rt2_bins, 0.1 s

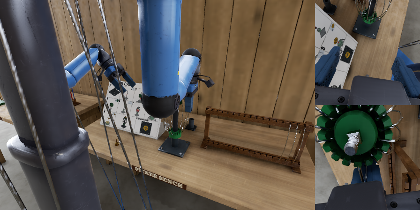R 370 -218 982, 0 0 -100, 100 -6 0, 6. L 353 83 1057, 6 -67 -74, -100 -9 0, 94. Base. Camera -331 -381 1309, 84 38 -40, 40 -92 -3

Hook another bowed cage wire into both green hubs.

0 128 128 126 128 128 128 255 128 128 128 128 128 128 0 128 128 128
